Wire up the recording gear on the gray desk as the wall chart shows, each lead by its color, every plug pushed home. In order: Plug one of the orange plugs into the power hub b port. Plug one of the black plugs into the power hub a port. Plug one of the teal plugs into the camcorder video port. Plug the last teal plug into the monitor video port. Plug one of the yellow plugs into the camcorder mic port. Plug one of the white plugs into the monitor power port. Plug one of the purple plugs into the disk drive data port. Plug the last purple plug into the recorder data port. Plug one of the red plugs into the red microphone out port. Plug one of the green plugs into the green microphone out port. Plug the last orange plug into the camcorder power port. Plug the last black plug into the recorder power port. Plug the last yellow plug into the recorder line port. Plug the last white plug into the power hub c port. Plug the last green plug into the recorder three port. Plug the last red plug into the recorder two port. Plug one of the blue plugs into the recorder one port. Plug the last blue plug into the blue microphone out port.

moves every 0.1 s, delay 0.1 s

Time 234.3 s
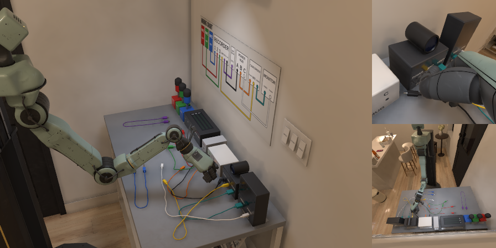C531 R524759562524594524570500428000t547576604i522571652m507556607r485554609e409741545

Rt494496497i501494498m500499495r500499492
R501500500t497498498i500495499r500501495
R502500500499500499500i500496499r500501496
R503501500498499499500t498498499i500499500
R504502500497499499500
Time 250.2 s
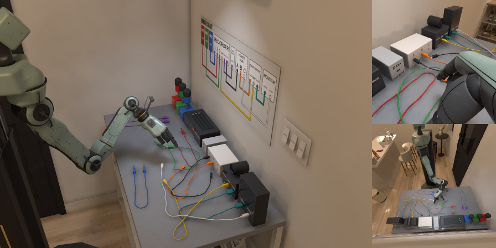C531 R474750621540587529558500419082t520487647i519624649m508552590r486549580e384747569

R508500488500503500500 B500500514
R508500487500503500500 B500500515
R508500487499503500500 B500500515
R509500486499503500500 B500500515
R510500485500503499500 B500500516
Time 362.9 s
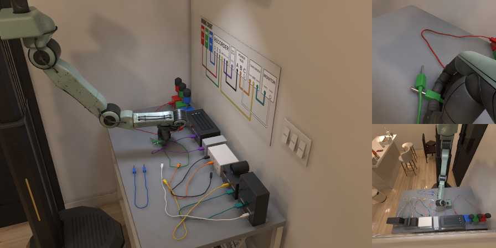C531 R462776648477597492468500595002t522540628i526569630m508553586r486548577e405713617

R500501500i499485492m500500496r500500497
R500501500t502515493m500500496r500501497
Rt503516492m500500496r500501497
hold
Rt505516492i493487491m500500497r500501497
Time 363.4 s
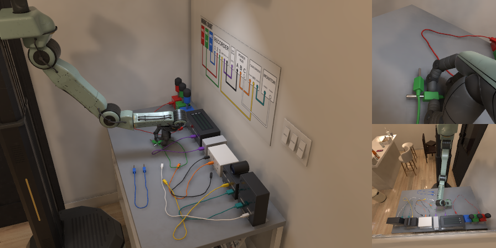C531 R462776648477597492468500595000t521540628i535566630m508553580r486549572e405713617

hold
Rm500501497r500501497
Ri503485492r500501498
hold
hold
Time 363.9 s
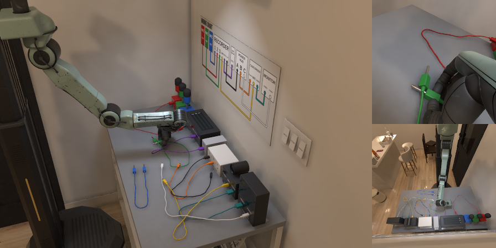C531 R462777648477597492468500595002t523540628i524569631m508554576r486551568e405713617

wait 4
R502500502
R506500504
R511499507
R515498510499501500500
R515496512499504501500
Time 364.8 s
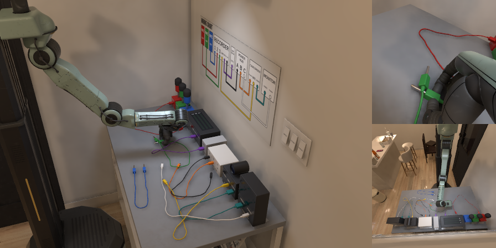C531 R465776650477597492468500595002t523540628i525569631m508554575r486551568e408710617

R514494513500507501500
R509492514500512501500
R504491514500516501500
R503492513500517501500
R503493513500517501500
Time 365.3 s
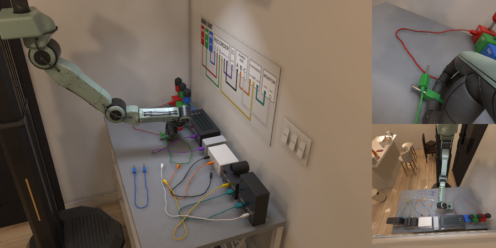C531 R470773657474596494482501598002t523540628i525569631m508554575r486551568e411708619

R501493513500517501500
R499494513500517502500
R496496511500517502500
R494497510500517501500
R492498510500517501500
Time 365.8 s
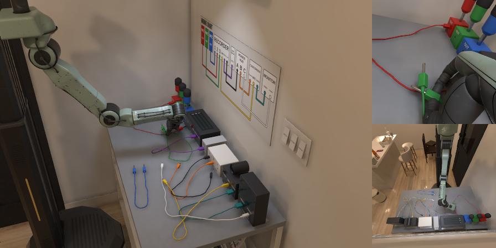C531 R471769665470595504519502598002t523540628i525569631m508554575r486551568e402714619

R492498510500517501500
R492499510500517501500
R492499510500517501500
R492498510500517501500
R492498510500517501500
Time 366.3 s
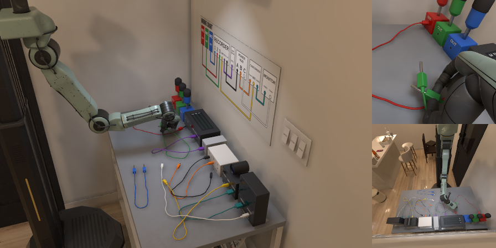C531 R466768671471595513550503587002t523540628i525569631m508554575r486551568e388722618

R491498510500517501500
R491498510500516501500t501516492i503483490r500501500
R491498510500516501500
R492499510500517501500
R492498510500517501500
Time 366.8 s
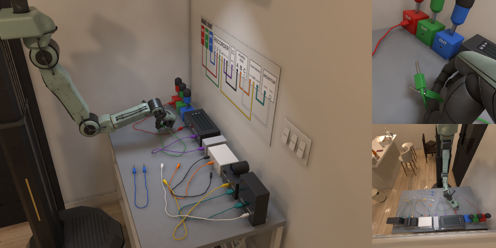C531 R462767677475594522575505566002t522540628i527568631m508554575r486552567e375727618

R492498511500517501500
R492498511499517501500
R491498511499517501500
R493499512500517502500
R495500513501517503500
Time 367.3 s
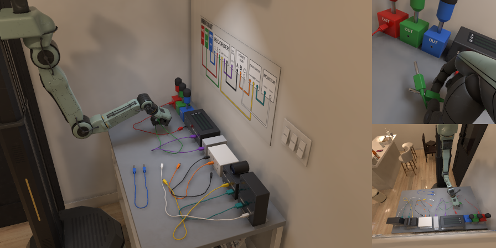C531 R458766683481594528591507540002t522540628i527568631m508554575r486552567e365730619

R498499515501517502500
R498500515500516502500
R497500515500516503500
R497500516501517503500
R497500516501517502500
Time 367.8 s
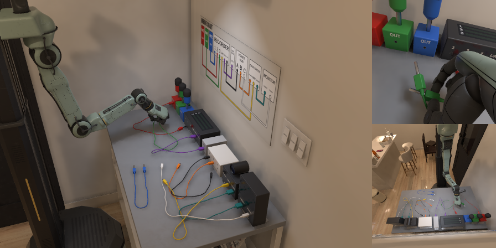C531 R456766691486593534599511509002t522540628i527568631m508554575r486552567e363730621

R497500515501517503500
R496500515501517503500
R497501515500517503500
R497500516500517503500
R497500516501516503500
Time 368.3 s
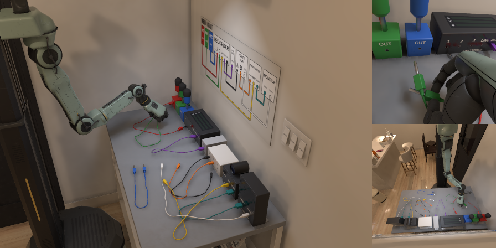C531 R455766701495592540595517473002t522541628i527568631m508554575r486552567e365729627

R497500516501516503500
R497500515500517503500
R498500516500517503500
R499501516501516503500
R503502517501516502500
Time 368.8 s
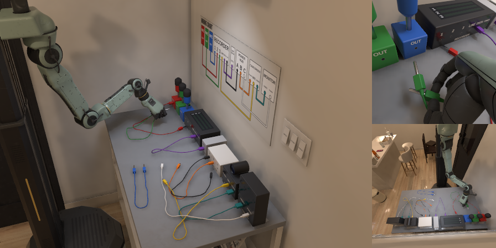C531 R454766709502591541582522447002t522541628i527568631m508554575r486552567e369725637

R508502518501517502500
R512503518502517502500
R513504519502516501500
R512504518502517501500
R512503517502516501500
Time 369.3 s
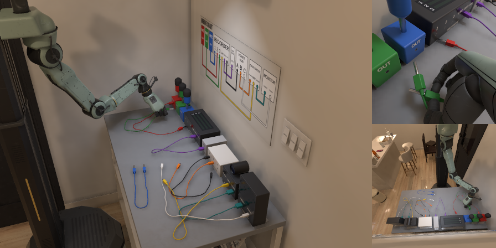C531 R458768719512590542559527424002t522541628i527568631m508554575r486552567e377718650

R513504514502512501500
R513505511501507501500
R510504506
R507502502500501500500
hold
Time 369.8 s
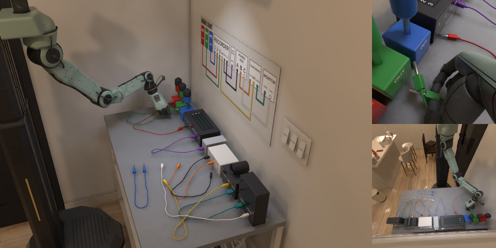C531 R466771727520589540541530414002t522541628i527568631m508554575r486552567e385709661

R501500500
hold
hold
hold
R499500500
R497499499
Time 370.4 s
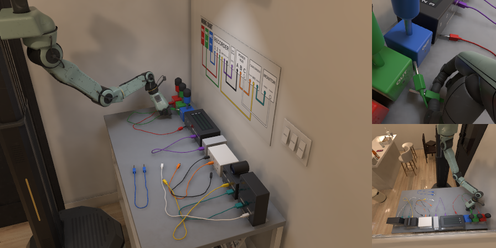C531 R467771727520589540540530413002t522541628i527568631m508554575r486552567e386708661

R496499498
R495499498
R495499499
R495499499
R495499498
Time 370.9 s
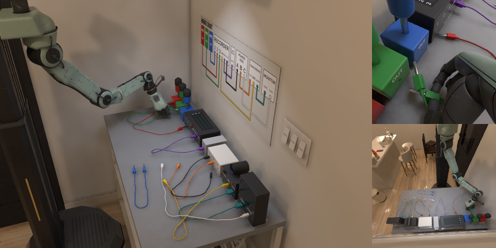C531 R465770727520589540540530414002t522541628i527568631m508554575r486552567e384710660

R494499498
R494499498
R495499498
R495499498
R495499497
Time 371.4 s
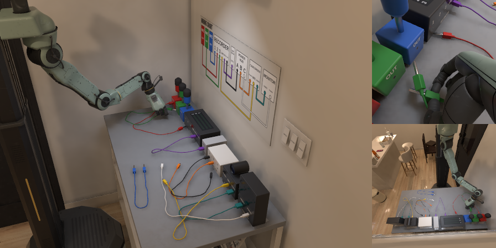C531 R462770725520589540540530414002t522541628i527568631m508554575r486552567e382712659

R495499497
R496499497
R496499497500499501500
R497499497
R497500496500499501500
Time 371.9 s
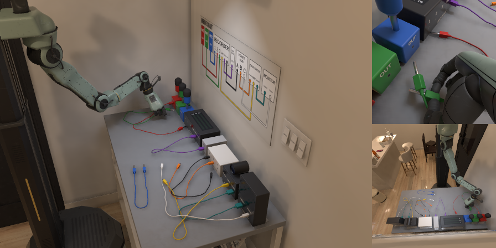C531 R459769724519589541541530414002t522541628i527568631m508554575r486552567e380714657

R496500495500498501500
R497499495500498501500
R499499495499497502500
R499499495499496502500
R499500495499496502500
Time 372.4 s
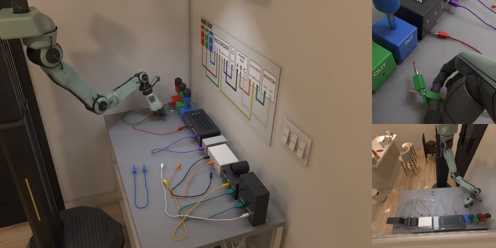C531 R458769721515590541544531416002t522541628i527568631m508554575r486552567e379716654

R499500495499496502500
R499499495500496502500
R499499494500497502500
R500499494499497502500
R500499495499496502500
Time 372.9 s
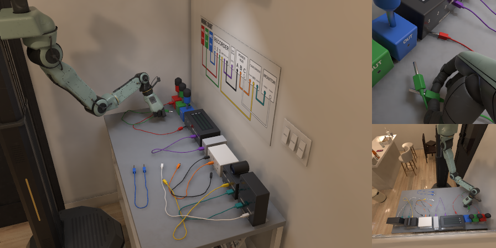C531 R457769718509591541549532419002t522541628i527568631m508554575r486552567e379717651

R500500495499496502500
R500500495499497502500
R499500495500497503500
R499500494500496503500
R500499494499496502500
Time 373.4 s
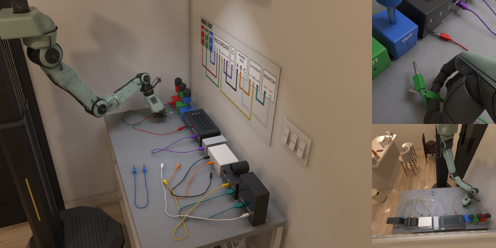C531 R456769715502592540553533422002t522541628i527568631m508554575r486552567e379718650

R499499495499497502500
R499500495499497502500
R500500495499496502500
R500499495500496502500
R500499494500497502500
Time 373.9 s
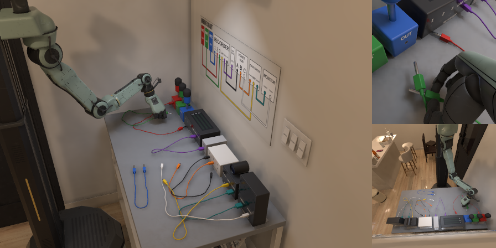C531 R456769713495592538557534425002t522541628i527568631m508554575r486552567e380718648

R500499494499497502500
R500499495499496502500
R500499495499496502500
R500500494499496502500
R500500494500496502500
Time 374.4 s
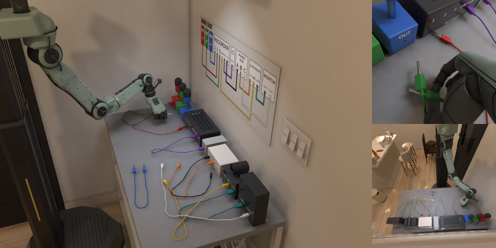C531 R455769709489592536561535429002t522541628i527568631m508554575r486552567e380719646

R500499495500497502500
R499500495499496502500
R499500495499496502500
R500500494499496503500
R500500494499496503500
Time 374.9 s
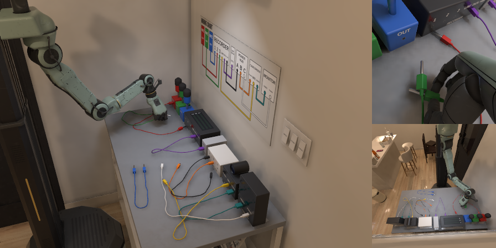C531 R455769706483592534564537433002t522541628i527568631m508554575r486552567e381719645

R500500495498497503500
R500499495497497503500
R500499496496497503500
R500500496496497504500
R501500495496496504500
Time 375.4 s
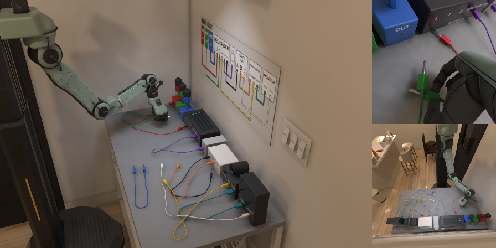C531 R454769703475593528566538435002t522541628i527568631m508554575r486552567e383718645

R501500495495496504500
R500500495495496504500
R500500495495496504500
R500500495496497504500
R501499496496497504500
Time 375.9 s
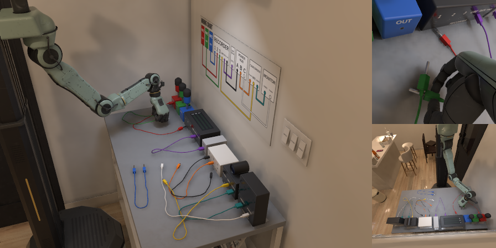C531 R454769700466592519568538437002t522541628i527568631m508554575r486552567e387715648

R501500496495496504500
R500500496495496504500
R500500496496496504500
R500500495496496504500
R500500495495497504500
